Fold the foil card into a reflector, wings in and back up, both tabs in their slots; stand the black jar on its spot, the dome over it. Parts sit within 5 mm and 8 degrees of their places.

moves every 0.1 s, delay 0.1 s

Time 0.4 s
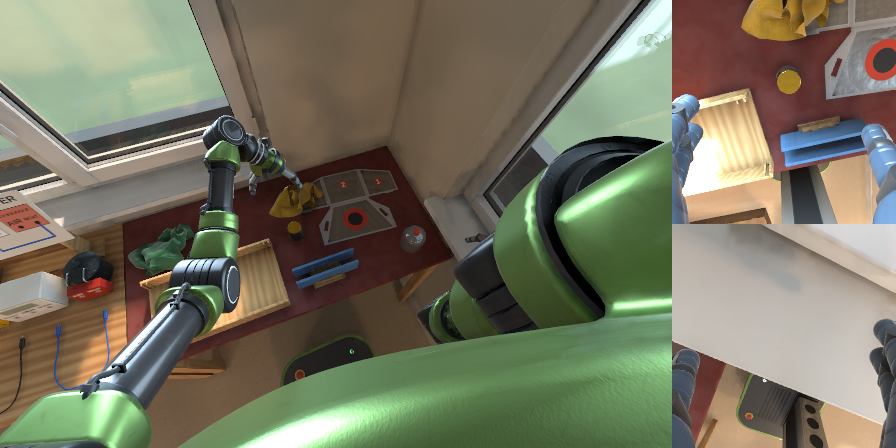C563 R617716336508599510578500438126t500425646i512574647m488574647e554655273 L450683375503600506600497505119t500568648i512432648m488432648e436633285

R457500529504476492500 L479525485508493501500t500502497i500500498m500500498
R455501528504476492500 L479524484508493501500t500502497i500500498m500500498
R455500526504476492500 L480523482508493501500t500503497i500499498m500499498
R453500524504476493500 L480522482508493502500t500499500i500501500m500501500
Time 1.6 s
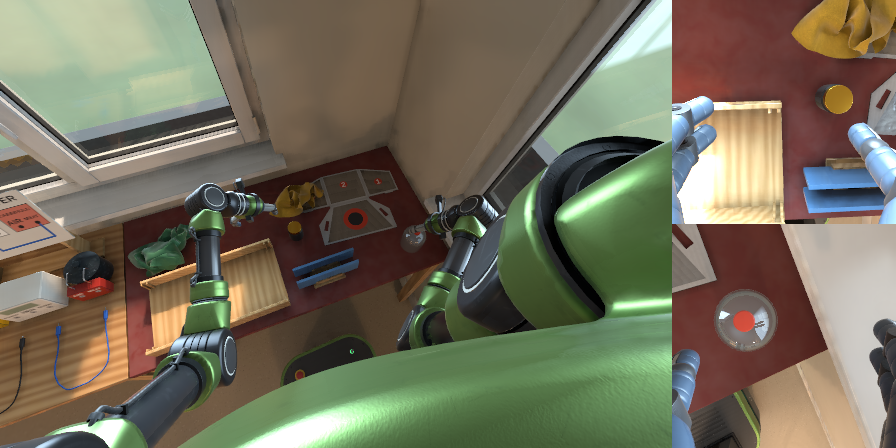C563 R576716358516593533598480508126t500425646i512574647m488574647e542656265 L433701359494595529596498526100t500558646i512441647m488441647e435651255

R449497504506475495500 L482510475507493503500t500496500i500505500m500505500
R449496502506475495500 L483508474507493504500t500495501i500505501m500505501
R450496500506476496500 L483506473508494504500t500485501i500512501m500512501
R450495498506476496500 L483504472507494504500t500498500i500501500m500501500
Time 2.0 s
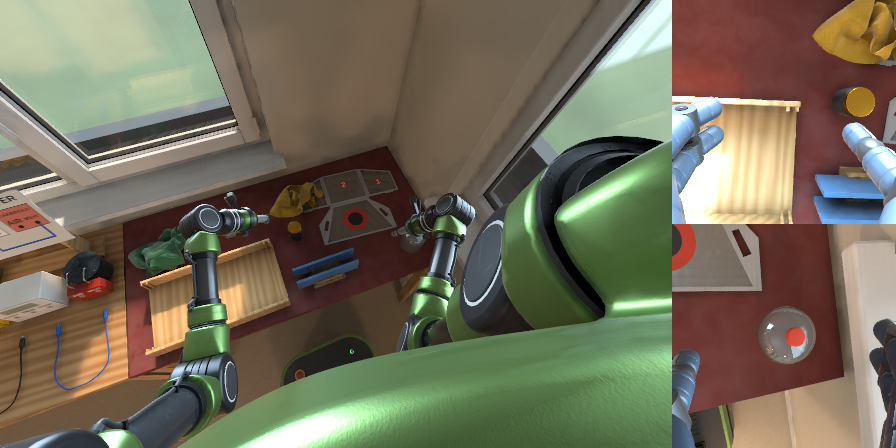C563 R560715360512590542591473532126t500425646i512574647m488574647e541656261 L427704352488593535594499533089t500553646i512447647m488447647e436654244

R450495496506475496500 L486503477506495503500t500486499i500511500m500511500
R450495493506475496500 Lt500504499i500498499m500498499
R451495491506475496500 L496501492502498501500i500498499m500498499
R451495489506475496500
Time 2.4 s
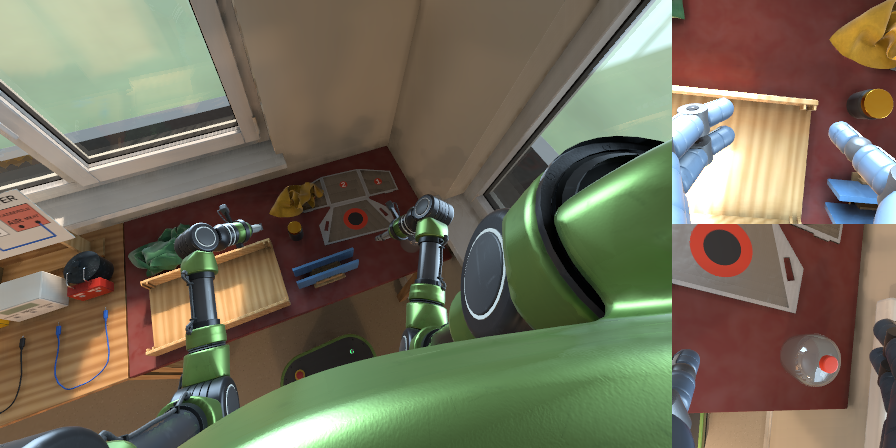C563 R544714359504587550579466552126t500425646i512574647m488574647e541656256 L423705346484590540593500538075t500546646i512453647m488453647e438656234

R452495487507475496500
R453494485507475497500
R454494483507475497500
R455493481506475498500
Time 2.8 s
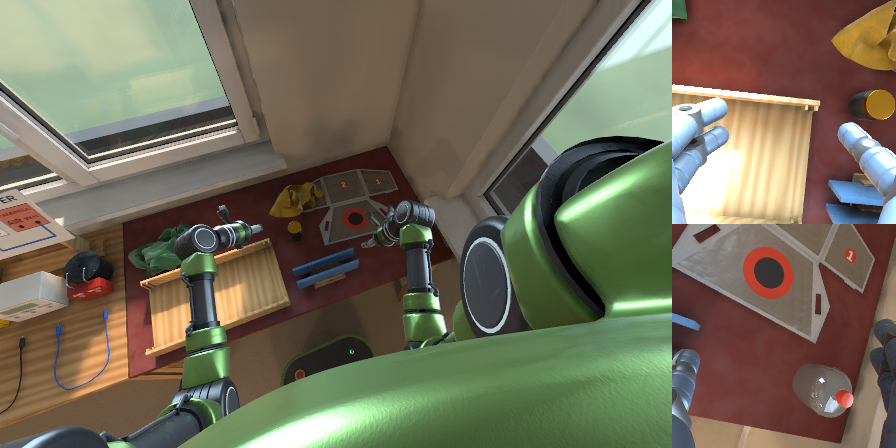C563 R529712355494583555561459568126t500425646i512574647m488574647e542655251 L423705346483590540592500538083t500551645i512450646m488450646e438656233

R457493479506475498500
R457493477506475498500
R459493475507475498500
R460493473507475498500
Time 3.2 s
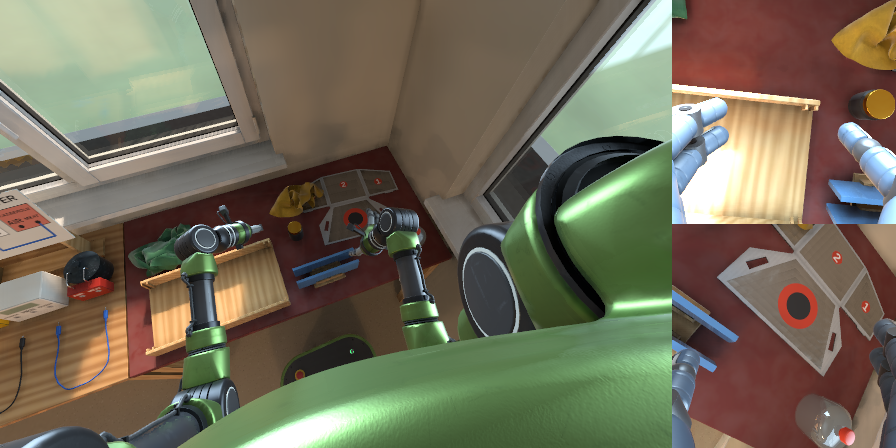C563 R515710350481580558540453578126t500425646i512574647m488574647e545654246 L423705346483590540592500538084t500551645i512450646m488450646e438656233

R468494477505479498500
R480496484503486499500
R491498492
R497499497
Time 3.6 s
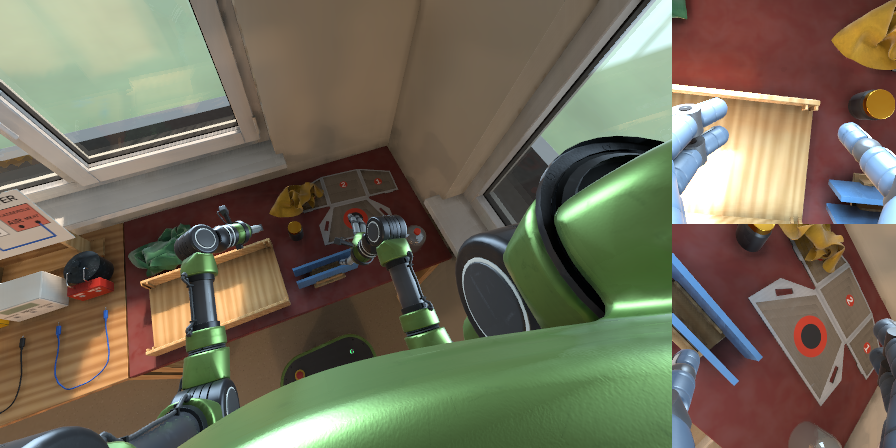C563 R506709343471577557522448582126t500425646i512574647m488574647e549653243 L423705346483590540592500538084t500551645i512450646m488450646e438656233

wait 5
R501499499
L501499498
hold
R500499498
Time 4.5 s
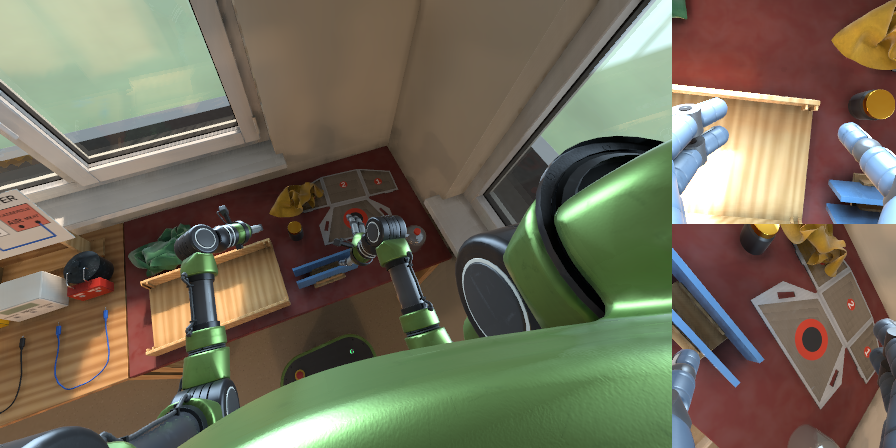C563 R505709343470577556521448583126t500425646i512574647m488574647e549653243 L423705346483590540592500538084t500551645i512450646m488450646e438656233

L500499499
hold
R500499499
B501499500
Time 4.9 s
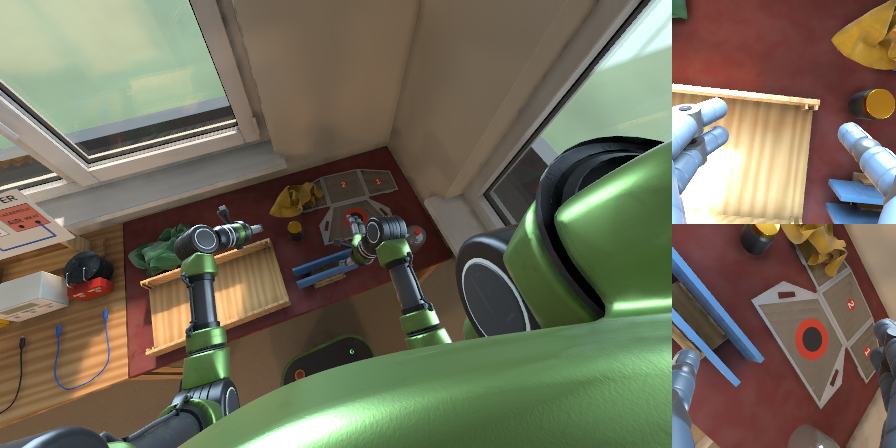C563 R505708343470577556521448583126t500425646i512574647m488574647e549653243 L423705346483590540592500538084t500551645i512450646m488450646e438656233

B505494498
B514485494
B523474490
B532464487
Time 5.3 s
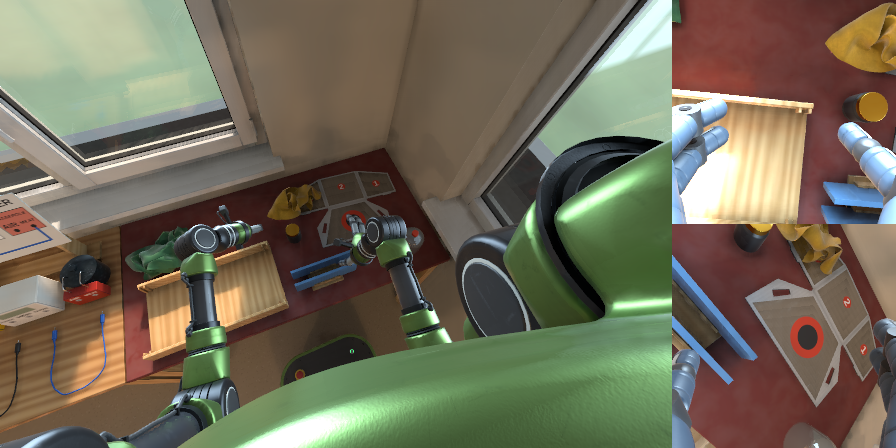C563 R506708344471577557521447582126t500425646i512574647m488574647e550653244 L423705347484590541592499538084t500551645i512450646m488450646e439656234

B538456485
B542452483
B543450483
B542451483
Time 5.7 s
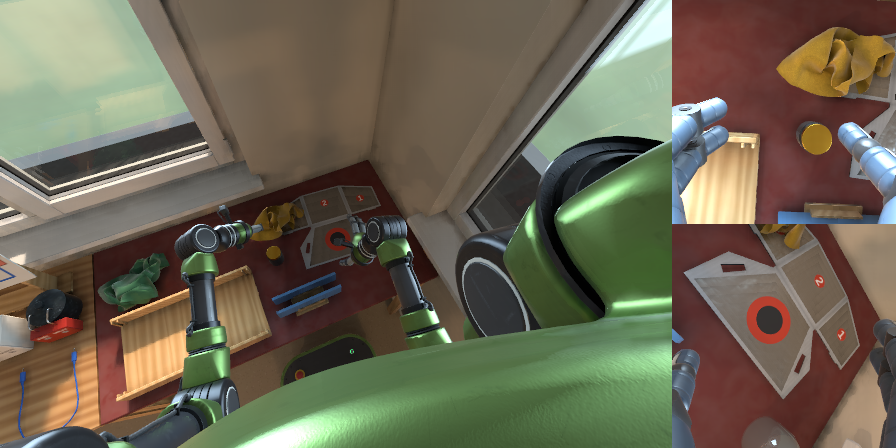C563 R506709343470577556522448583126t500425646i512574647m488574647e548653239 L423705346483590540592500538084t500551645i512450646m488450646e437656229

B539455484
B533462486
B526471489
B517480493
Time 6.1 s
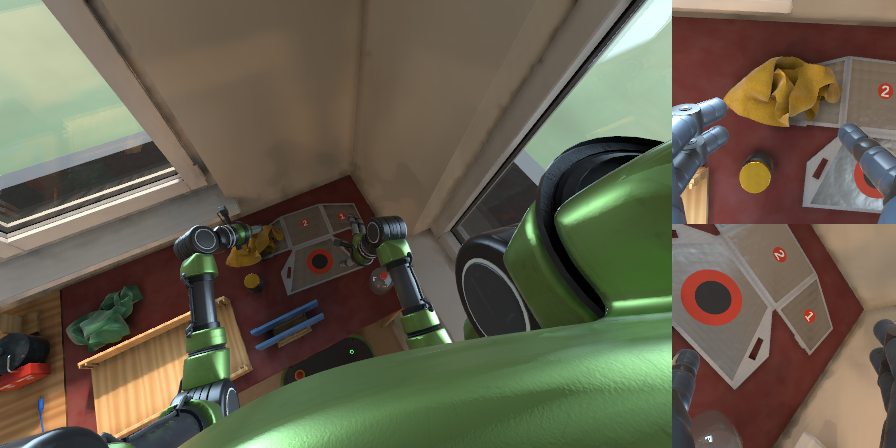C563 R505709342470577556522448583126t500425646i512574647m488574647e548653239 L423705345483590540592500538084t500551645i512450646m488450646e437656229

B508491497
hold
hold
hold
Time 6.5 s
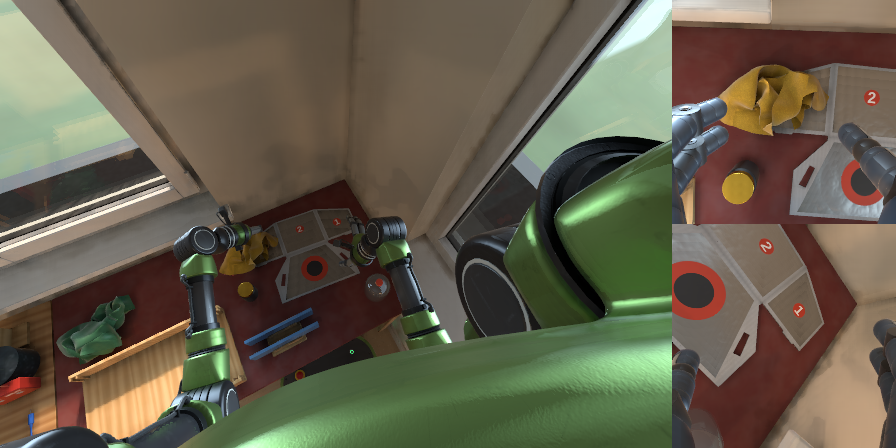C563 R505708342470577556521448583126t500425646i512574647m488574647e549653241 L422705345483590540592500538084t500551645i512450646m488450646e438656231

hold
hold
hold
hold
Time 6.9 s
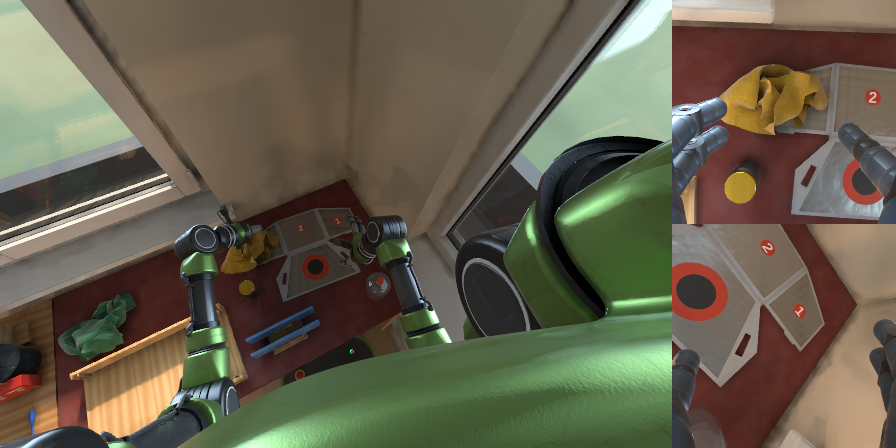C563 R505708343470577556521448583126t500425646i512574647m488574647e550653243 L423705346483590540592500538084t500551645i512450646m488450646e438656233

hold
hold
hold
hold
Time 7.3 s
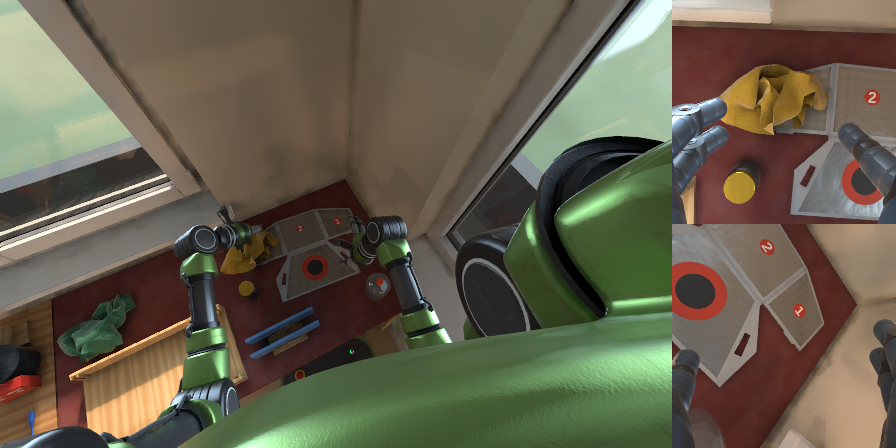C563 R505708343470577557521448582126t500425646i512574647m488574647e549653243 L423705346483590540592500538084t500551645i512450646m488450646e438656233

hold
hold
R501504499e500504500 L501504499e500504500
R500511498e500512500 L500511498e500512500
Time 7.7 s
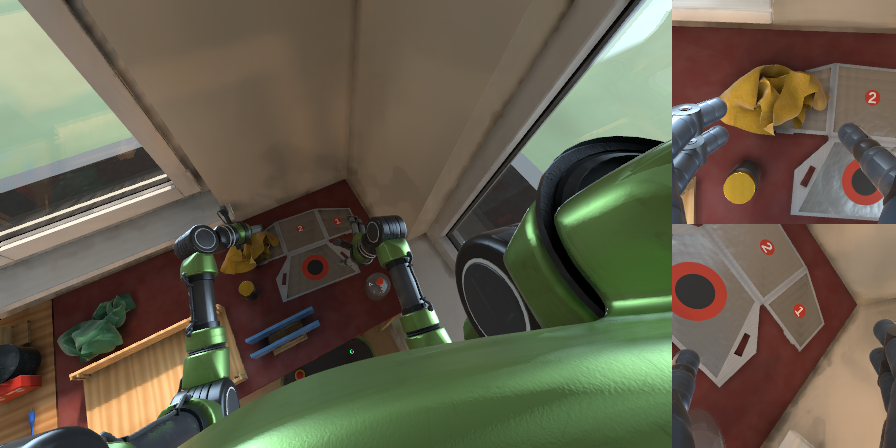C563 R505708343470577556521448583126t500425646i512574647m488574647e549653243 L423705346483590540592500538084t500551645i512450646m488450646e438656233

R500521498e500521500 L500521498e500521500
R500530499e500527500 L500530499e500527500
R500534499e500529501 L500534499e500529500
R500533500e500529501 L500533500e500529500
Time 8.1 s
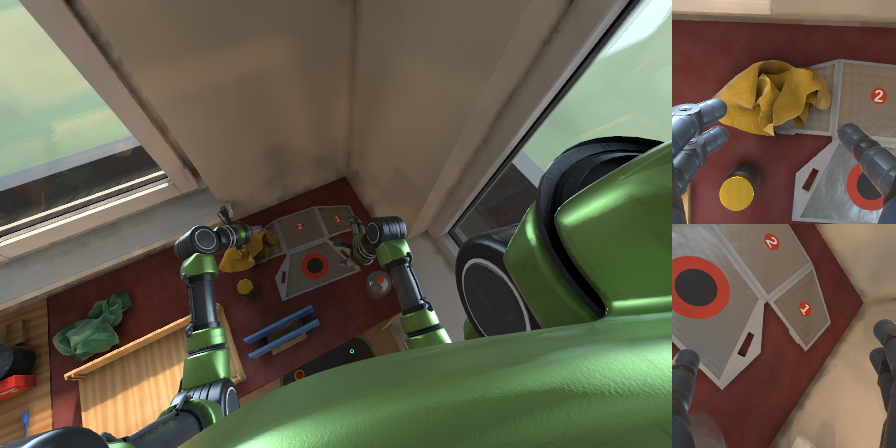C563 R505709343470577557521448582126t500425646i512574647m488574647e549652243 L423706346483590540592500538084t500551645i512450646m488450646e438655233

R500530499e500529500 L501530499e500529500
R501527499e500529500 L501526499e500529500
R501521499e500529500 L501521498e500529500
R501513499 L500513499
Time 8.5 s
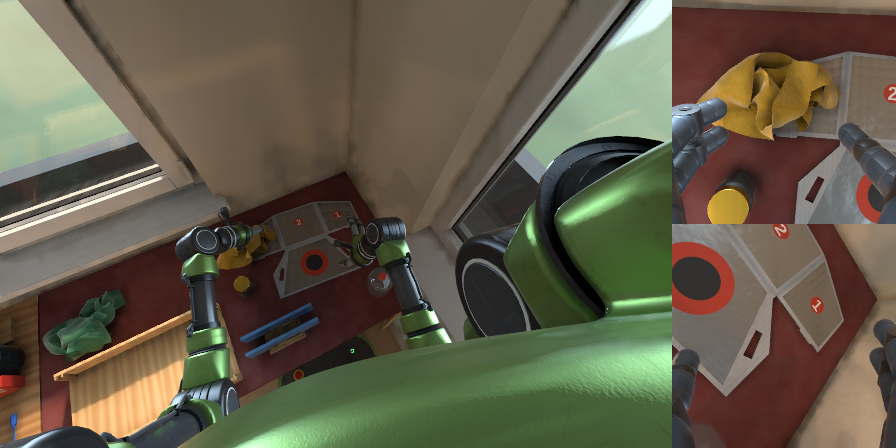C563 R505710343470577556521448583126t500425646i512574647m488574647e549652243 L423707346483590540592500538084t500551645i512450646m488450646e438655233

R500506499
hold
hold
hold
hold
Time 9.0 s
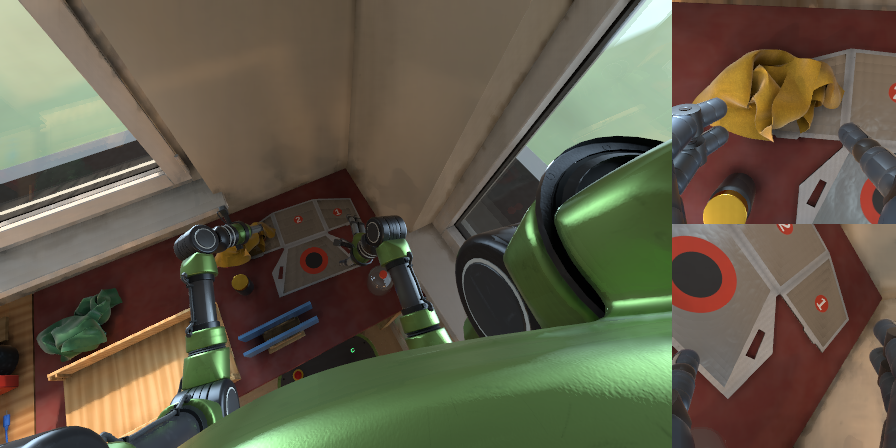C563 R505708343470577557521448583126t500425646i512574647m488574647e549653243 L423705346483590540592500538084t500551645i512450646m488450646e438656233

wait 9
R489506498500494498500t500505500i500495500m500495500 L501508506t500505500i500495500m500495500
R477512498500489495500 L501517514t500513500i500487500m500487500
R467518497501484493500t500504500i500496500m500496500 L501525520t500516500i500484500m500484500
R463522498501482493500t500504500i500496500m500496500 L501529522t500512500
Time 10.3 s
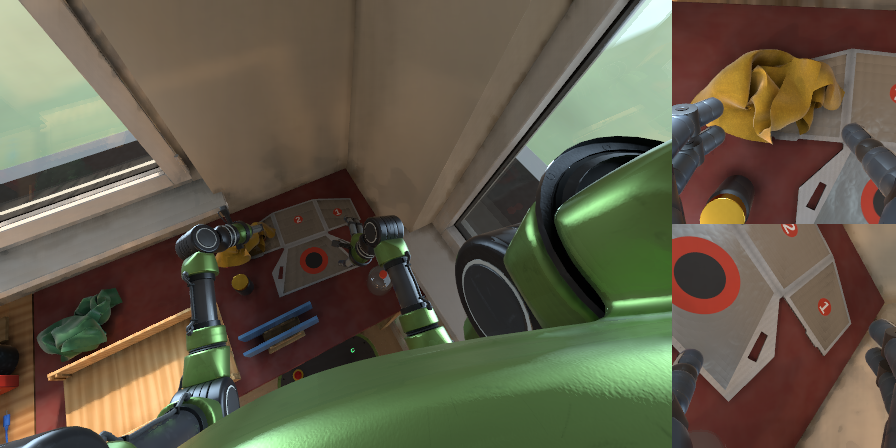C563 R503710343469577555517447583123t500429646i512569647m488569647e550653245 L423707347483590540592500538094t500556646i512445647m488445647e438656235

R464524497501481493500t500504500i500496500m500496500 L501530521
R465526497500480493500t500504500i500496500m500496500 L501530518
R467528497500480493500t500504500i500496500m500496500 L501527513
R470531497500480492500t500504500i500496500m500496500 L501524509500501500500
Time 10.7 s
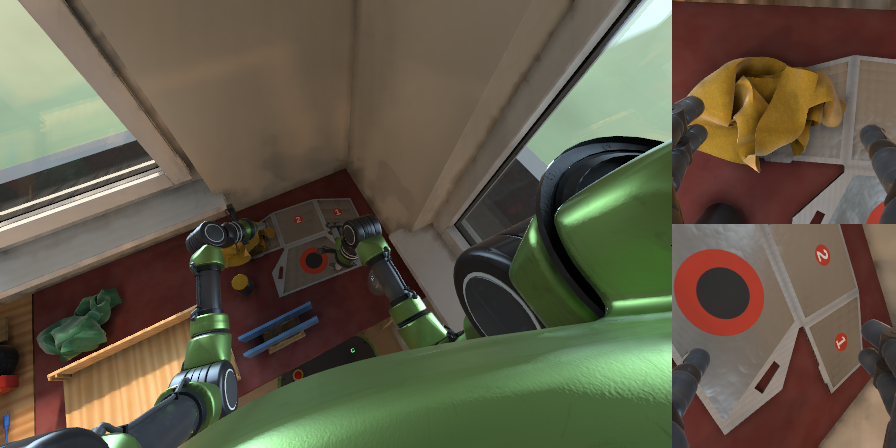C563 R492717342465580550497446584113t500434646i512564647m488564647e550655252 L423717354483590540592500538117t500568646i512433647m488433647e437654241

R473534497501481492500t500504499i500496499m500496499 L501521506
R476536498501481492500t500504499i500497499m500497499 L501520505
R479538498501481492500t500504500i500496500m500496500 L500520503
R482539498500482493500t500506500i500495500m500495500 L500519502
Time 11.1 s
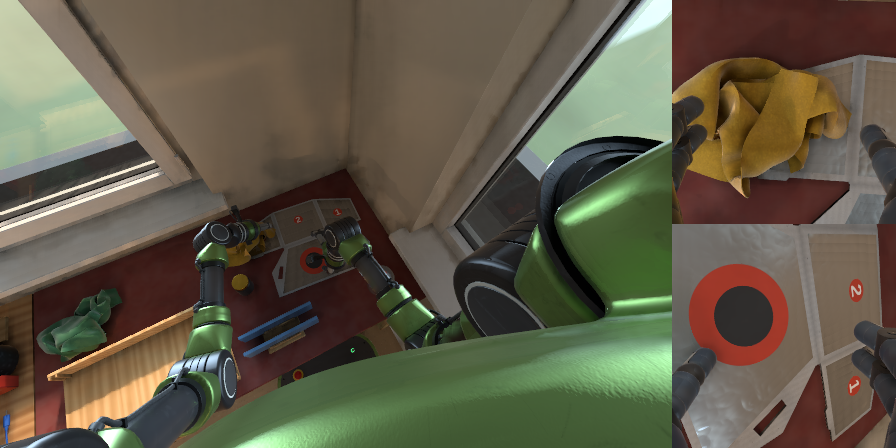C563 R483727341463582543475447581102t500439645i512559647m488559647e546656261 L423724357484590540593500538118t500568646i512433647m488433647e436653246

R488537498500486495500t500506500i500495500m500495500 L500519501
R492542501t500507501i500495500m500495500 L500521501
R499501502500500500500t500504500i500494500m500494500 L499501502
R498498505501502501500t500493503
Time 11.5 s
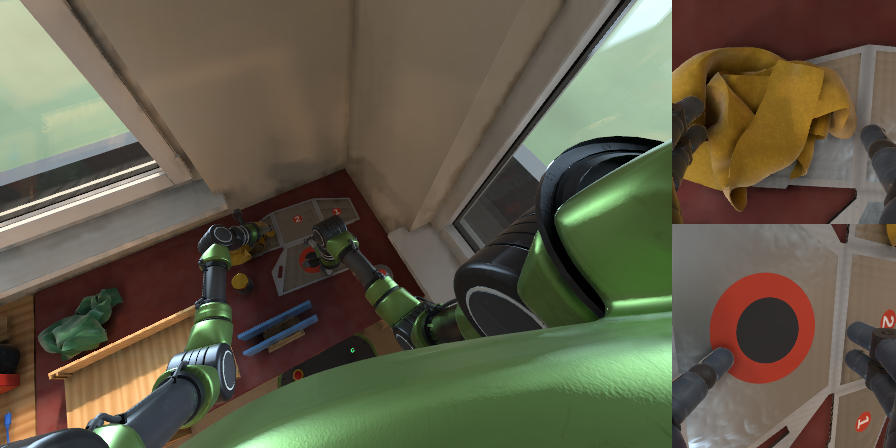C563 R479734341464588532457454577081t500456642i512554646m488554646e540656271 L423730359483590541593500538118t500568646i512433647m488433647e434653252

R498496507t500488504
Rt500489503
Rt500491502
R502502497
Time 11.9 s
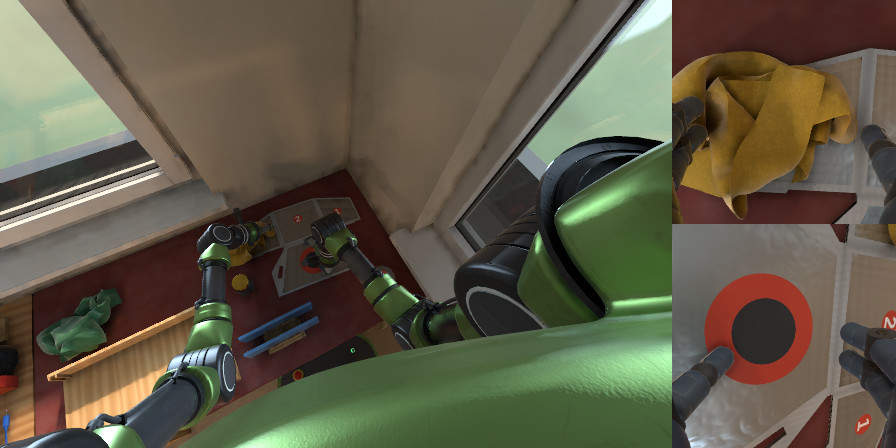C563 R480732340465588531457455578080t500452645i512550646m488550646e542656267 L424729357484590540593500538118t500568646i512433647m488433647e436653247

R502502497t500491501
R501501498t500490500
R501501499
R501500499t500489499
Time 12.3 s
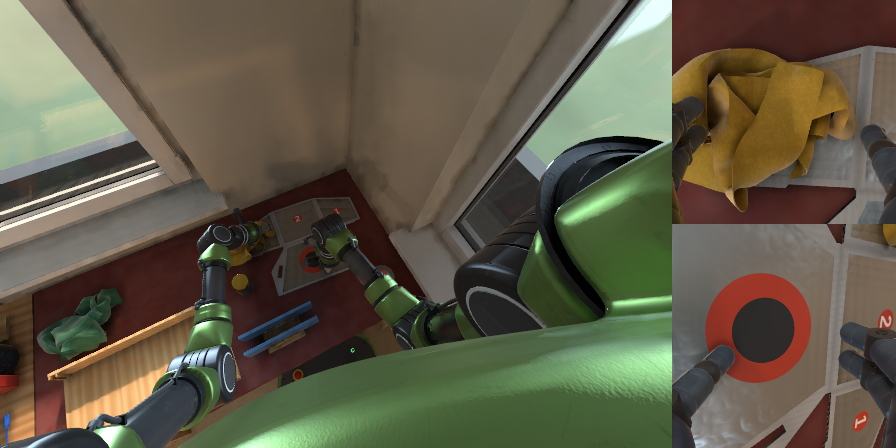C563 R479732341464587533458453578079t500453647i512549646m488549646e542656268 L423728358484590540593500538118t500568646i512433647m488433647e435653248

Rt500489498
R502499498
R502499498t500491498
R502498499
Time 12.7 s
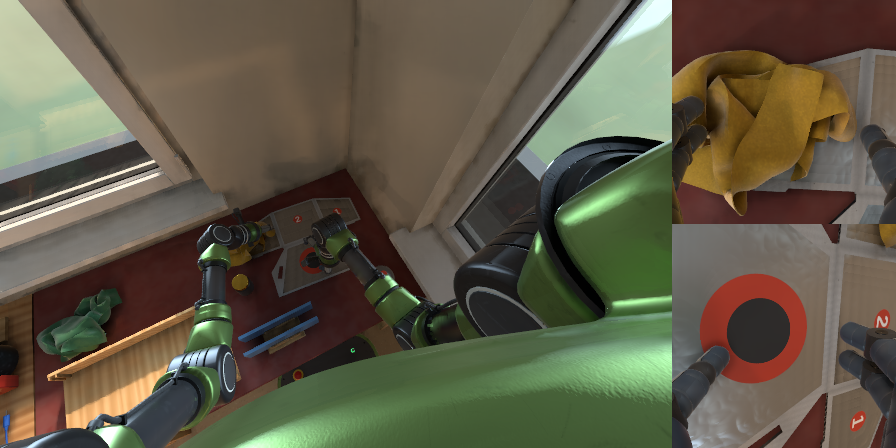C563 R479731340464587533458453578084t500448646i512549646m488549646e542656267 L423728357484590540593500538118t500568646i512433647m488433647e435653248

Rt500496498
R500498499501500501500t500502500i500495500m500495500 L500503500
R497496500503499502500t500505500 L500510500
R495495500505498503500t500507501i500495499m500495499 L500516499
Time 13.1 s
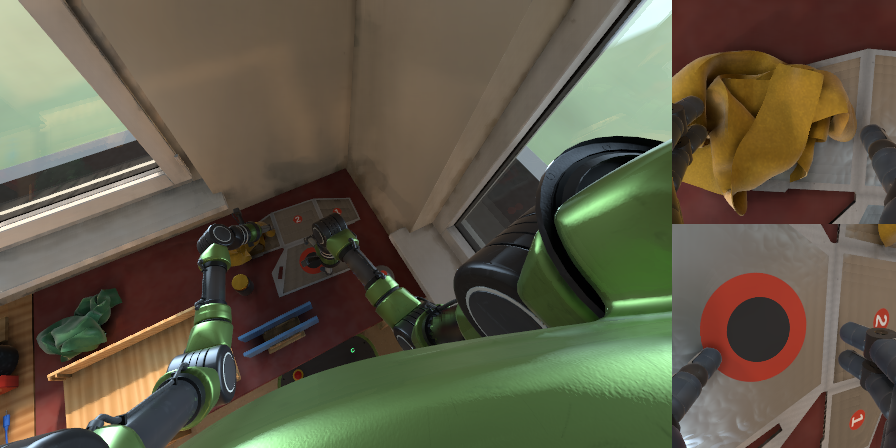C563 R479731340464587533458453578088t500443645i512548646m488548646e542656267 L423728357484590540593500538118t500568646i512433647m488433647e435653248

Rt500506500i500495496m500495496 L500520499
Rt500506500i500494493m500494493 L500517499501500500500
Rt500505500i500495493m500495493 L500512499
R500499499t500505498i500496493m500496493
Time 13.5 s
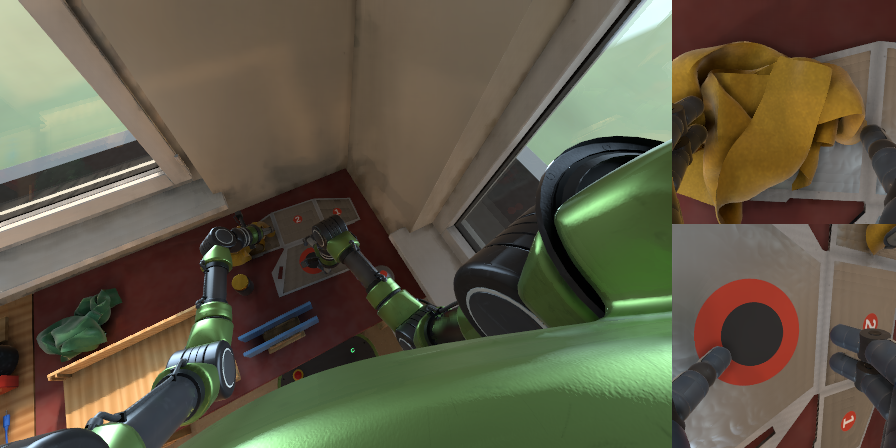C563 R478730340461585536458449575072t500451645i512540643m488540643e543656266 L423734357484590540593500537118t500568646i512433647m488433647e435652250

Rt500505496i500496493m500496493 L500502499
Rt500506493i500495493m500495493 Lt500495500i500505500m500505500
Rt500505493i500495495m500495495
Rt500505493i500495497m500495497 Lt500496500i500505500m500505500
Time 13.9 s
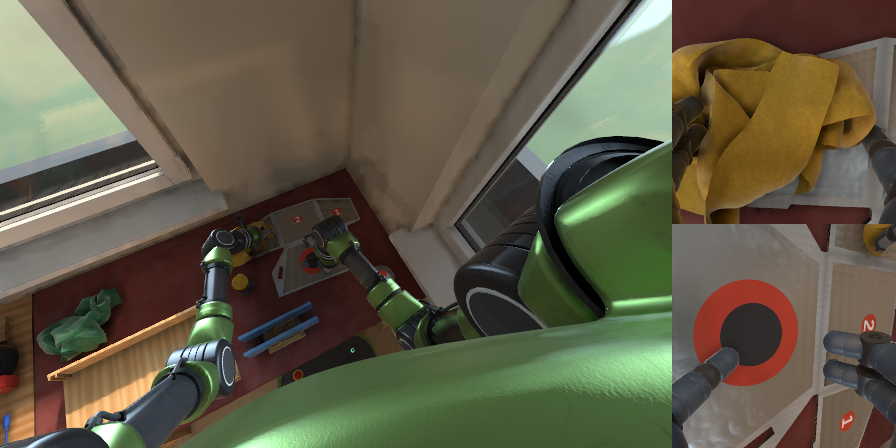C563 R478730340461585537458448575058t500458641i512534633m488534633e543656265 L423735357484590541593500538115t500567646i512435647m488434647e435652250

Rt500505493i500496499m500496499 Lt500496500i500505500m500505500
Rt500505493i500495499m500495499 Lt500496500i500505500m500505500
Rt500505495i500495500m500495500 Lt500496500i500505500m500505500
Rt500505497i500495500m500495500 Lt500496500i500505500m500505500
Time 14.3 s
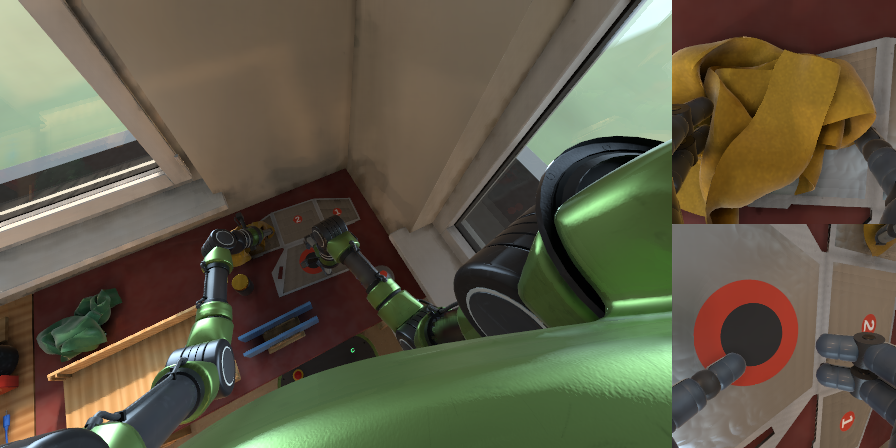C563 R478730340461585537458448575046t500465632i512529631m488529631e543656265 L423735357484590541593500538103t500561646i512441647m488441646e435652250

Rt500504499i500495500m500495500 Lt500496500i500505500m500505500
Rt500505500i500495500m500495500 Lt500496500i500505500m500506500
Rt500505500i500495500m500495500 Lt500496500i500505500m500506500
Rt500505500i500495500m500495500 Lt500496500i500505500m500506500
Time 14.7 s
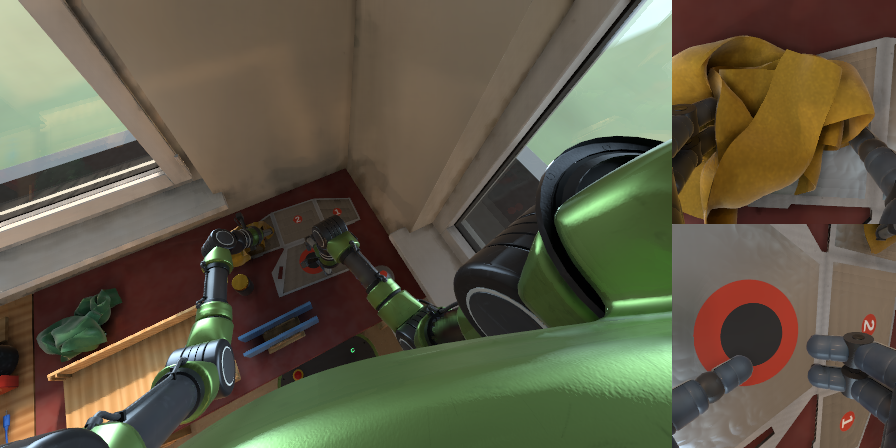C563 R478730340461585537458448575034t500471630i512523631m488523631e543656265 L423735357484590541593500538092t500556646i512447646m488446646e435652250

Rt500505500i500495500m500495500 Lt500496500i500505500m500506500
Rt500505500i500495500m500495500 Lt500495500i500505500m500506500
Rt500505500i500495500m500495500 Li500505500m500506500
Rt500505500i500495500m500495500 Lt500495500i500505500m500506500
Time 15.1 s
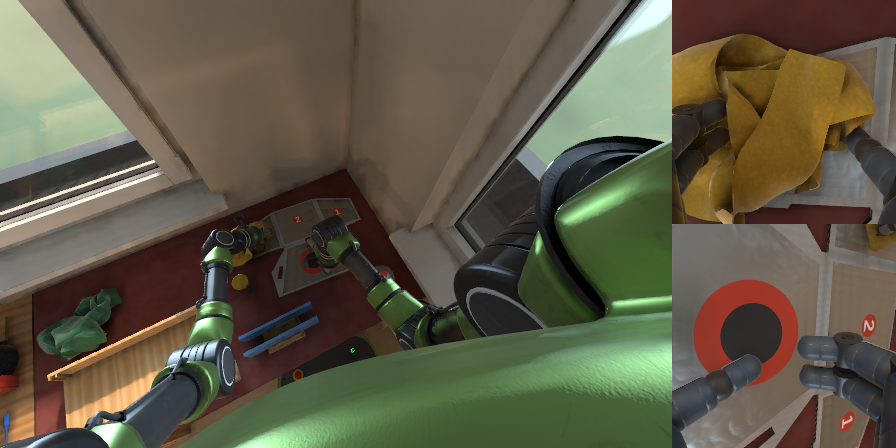C563 R478730340461585537458448575022t500477630i512517631m488517631e543656265 L423735357484590541593500538082t500551646i512453646m488453646e435652250

Rt500505500i500495500m500495500 L501499500t500495500i500505500m500505500
R501500499t500505500i500495500m500495500 Lt500495500i500505500m500505500
Rt500505500i500495500m500495500 Lt500495500i500505500m500505500
Rt500505500i500495500m500495500 L501500500t500495500i500505500m500505500
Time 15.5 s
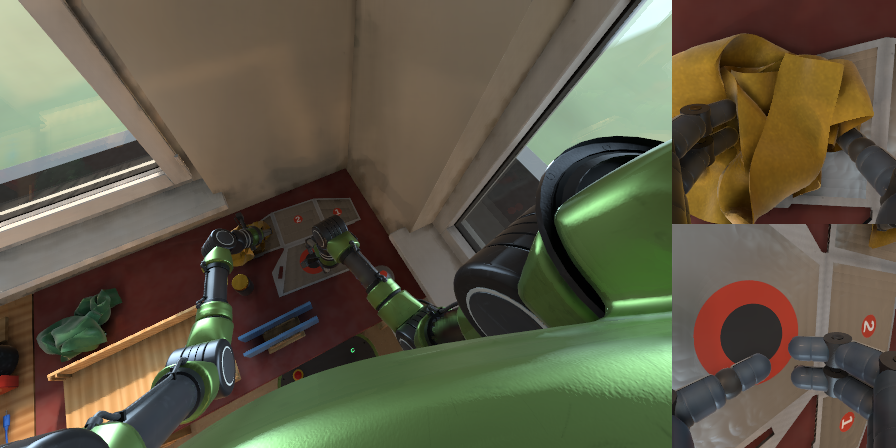C563 R478730340461585537458448575010t500483630i512511631m488511631e543656265 L423735357484590541593500538071t500546646i512458646m488458646e435652250

Rt500505500i500495500m500495500 Lt500495500i500505500m500505500
Rt500505500i500496500m500496500 Lt500495500i500505500m500505500
Rt500505500 Lt500495500i500505500m500505500
Rt500505500 Lt500495500i500505500m500505500
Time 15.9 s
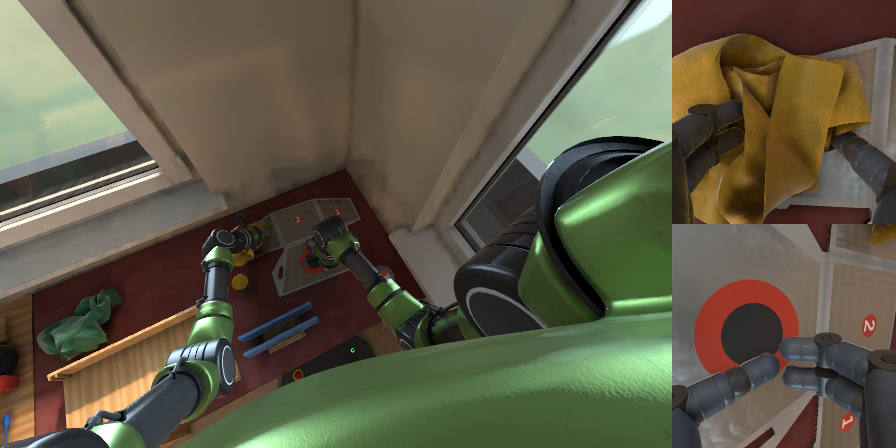C563 R478730340461585537458448575000t500489630i512505631m488505631e543656265 L424735358484590541593500538060t500540646i512464646m488463646e435652250

Rt500502499i500498499m500498499 Lt500495500i500505500m500505500
Rt500507495i500494497m500494497 Lt500495500i500505500m500505500
Rt500513490i500489493m500489493 Lt500495500i500505500m500505500
Rt500517485i500486490m500486490 Lt500495500i500505500m500505500
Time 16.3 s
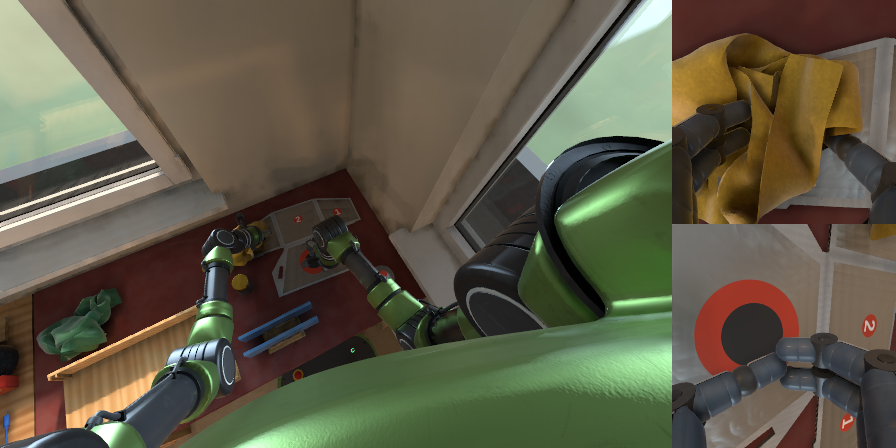C563 R478730340461585537458448575000t500494629i512503630m488503630e543656265 L424735358484590541593500538050t500535646i512469647m488468646e435652250

Rt500512490i500490493m500490493 Lt500494500i500505500m500505500
Rt500509494i500493496m500493496 Lt500494500i500505500m500505500
Ri500493496m500493496 Lt500494500i500505500m500505500
Lt500494500i500505500m500505500
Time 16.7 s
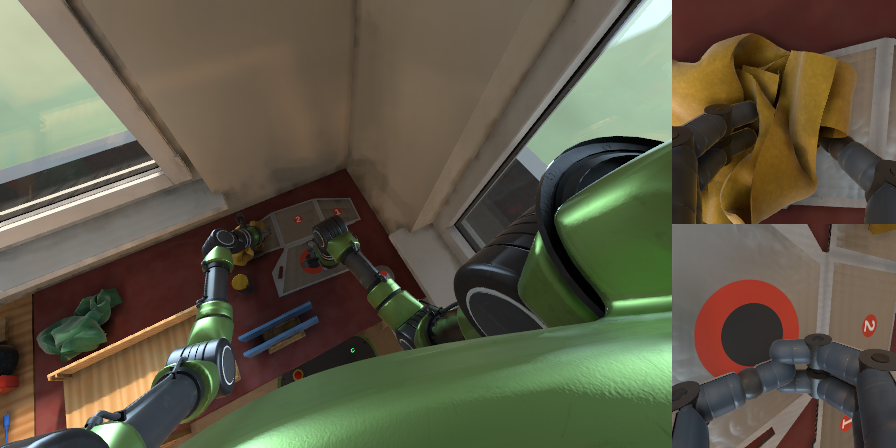C563 R478730340461585537458448575000t500498625i512500628m488500628e543656265 L424735358484590541593500538039t500529646i512474647m488473647e435652251

Rt500506497i500495497m500495497 Lt500494500i500505500m500505500
Lt500494500i500505500m500505500
Rt500505497i500496497m500496497 Lt500493500i500505500m500505500
Rt500504498i500497498m500497498 Lt500493499i500506500m500505500
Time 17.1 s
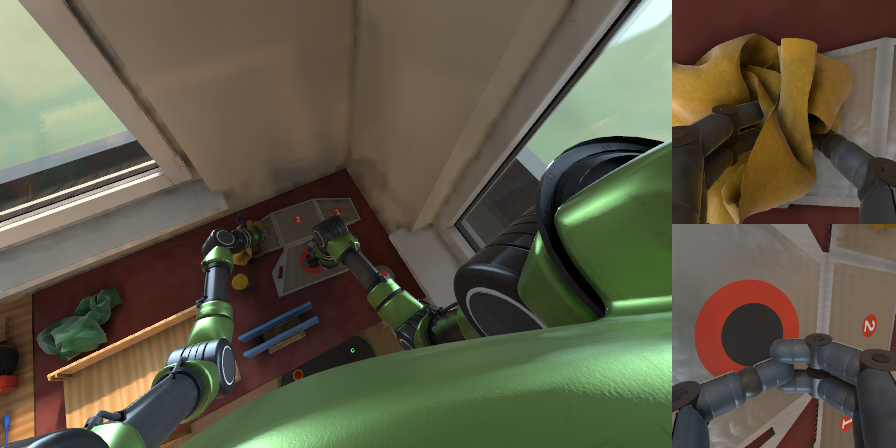C563 R478730340461585537458448575000t500498626i512500629m488500629e543656265 L424735358484590541593500538028t500523646i512478647m488477647e435652250

Rt500505497 Lt500493499i500506500m500506500
Ri500495497m500495497 Lt500493499i500506499m500506499
Rt500506496 Lt500494500i500506500m500506500
Ri500495497m500495497 Lt500494500i500506500m500506500
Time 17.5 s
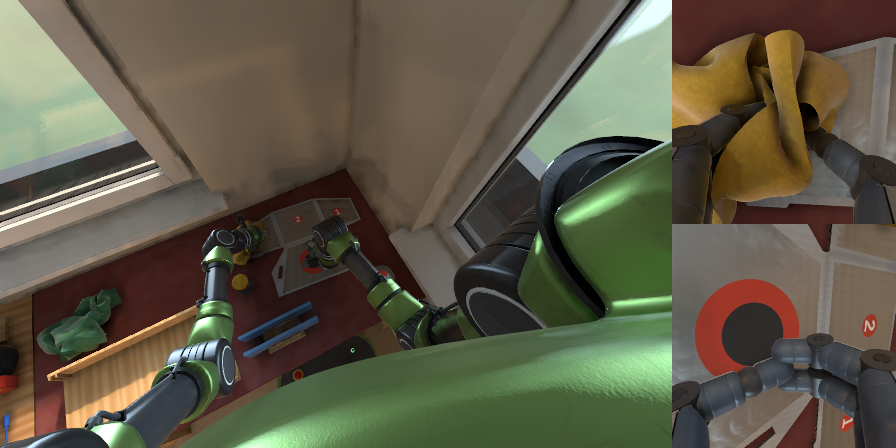C563 R478730340461585537458448575000t500497626i512501629m488501629e543656265 L423735358484590541593500538017t500517646i512484647m488482647e435652250

Rt500505497 Lt500493500i500506500m500506500
Ri500496497m500496497 Lt500498499i500507499m500507499
Li500508499m500508499
Li500508499
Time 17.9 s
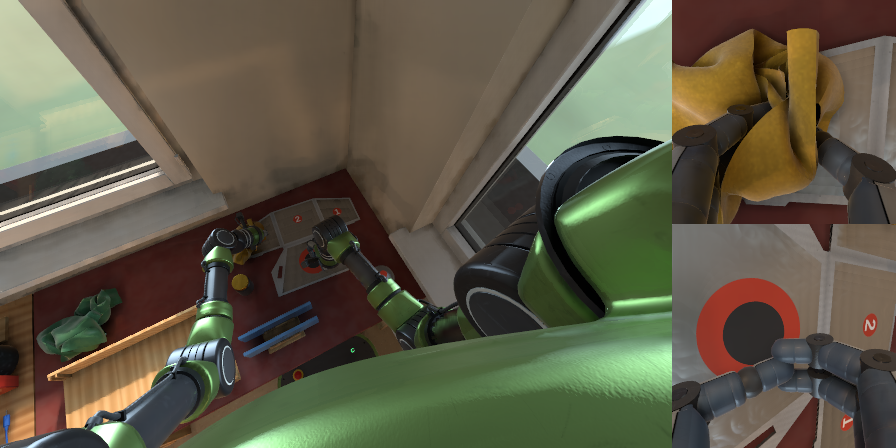C563 R478730340461585537458448575000t500498626i512501629m488501629e543656265 L423735358484590541593500538010t500514647i512487648m488486648e435652251

Ri500495497m500495497 Li500508499m500507499
Rt500506496 Li500509499m500508499
Li500506499m500508499
Rt500505497 Li500503498m500509499
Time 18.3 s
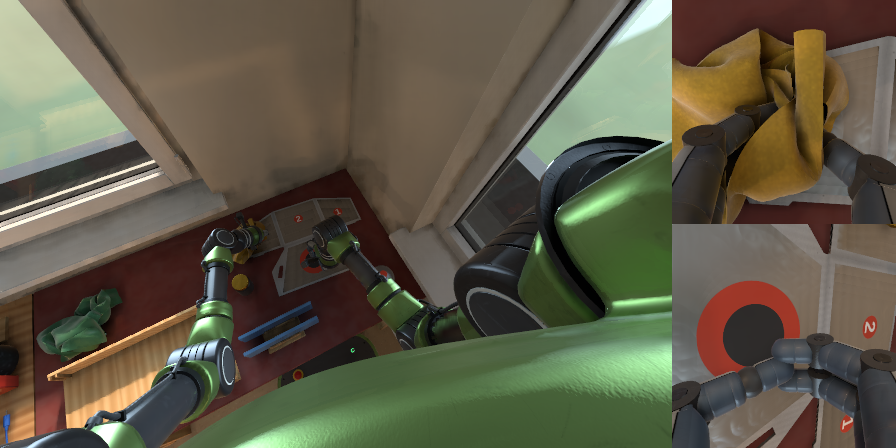C563 R478730340461585537458448575000t500498626i512501629m488501629e543656266 L423735358484590541593500538009t500517647i512491649m488491648e435652251

R500500500 Lt500491497i500509496m500507497
Lt500478490i500519491m500516491
Lt500468482i500527486m500525485
Lt500465478i500529483m500528483
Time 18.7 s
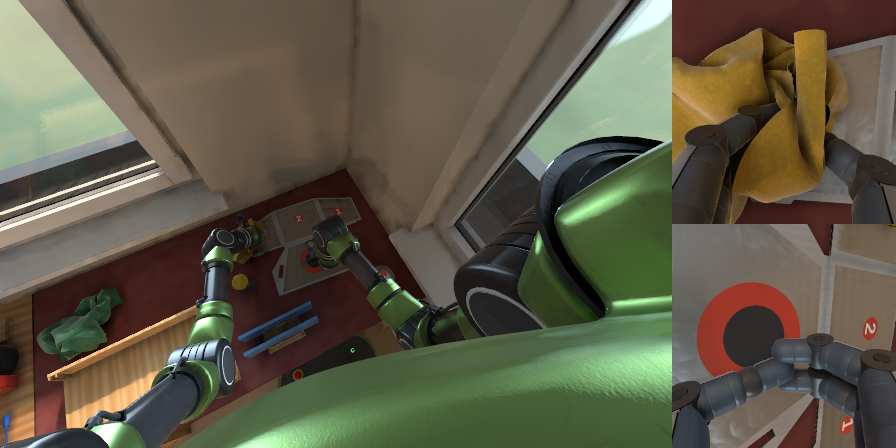C563 R478730341461585537458448575000t500498626i512501629m488501629e543656266 L423735358484590541593500538006t500517646i512494648m488493648e435652251

Lt500466479m500527484
Lt500466480
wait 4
R500514499
R500527499
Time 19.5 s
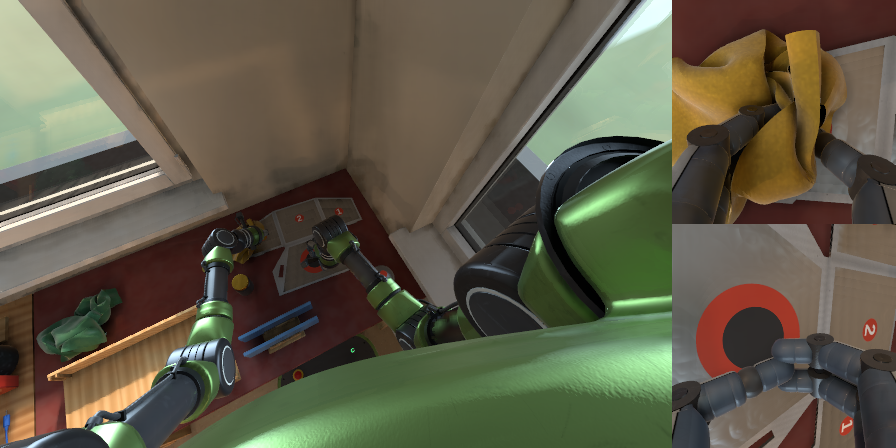C563 R478730341461585537458448575000t500498626i512501629m488501629e543656266 L423735358484590541593500538004t500515646i512495647m488494647e435652250

R500534499
R501532499
R502528499
R502523499
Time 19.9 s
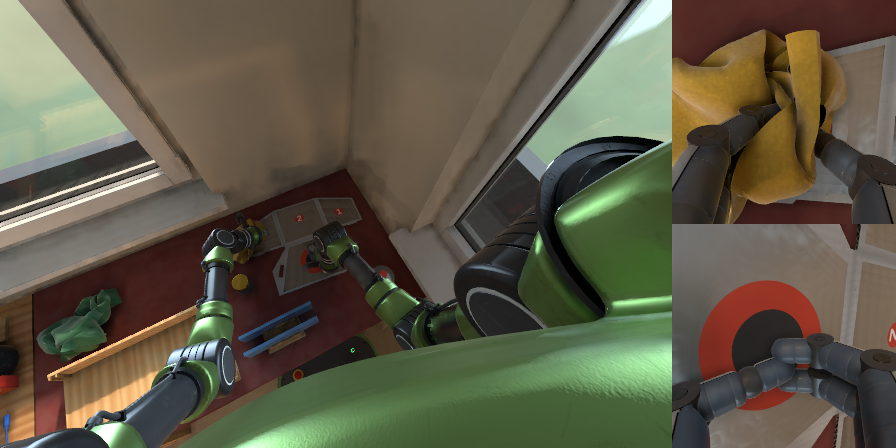C563 R478740340461585536458449575000t500498626i512501629m488501629e542656267 L423735358484590541593500538004t500515646i512495647m488494647e435652250

R502516499
Rt500512490i500487492m500487494
Rt500510492i500489493m500489495
Rt500507495i500491495m500490497
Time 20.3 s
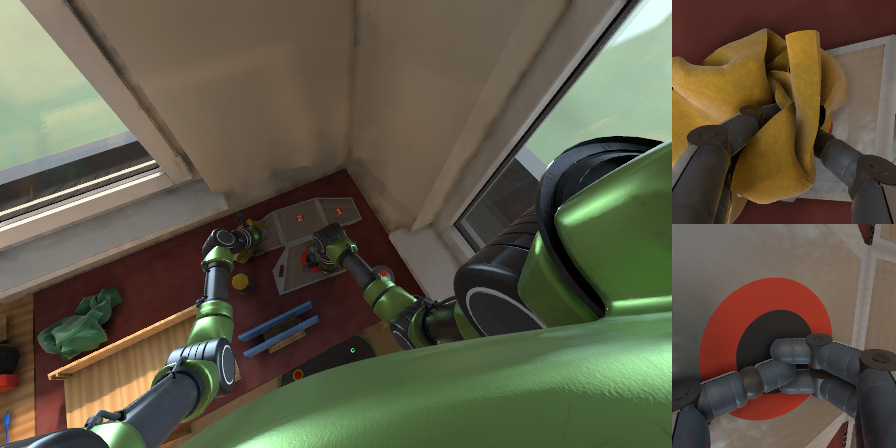C563 R478742342462585536457449575000t500499625i512500628m488502627e540656270 L423735359484590541593500538004t500515646i512495647m488494647e434652252

Rt500504498i500494497m500492498
R502512498501500502500t500502500i500496499m500494500
Rt500500501i500498499m500496501
Rt500498502i500499500m500498502
L500498500
L497488499
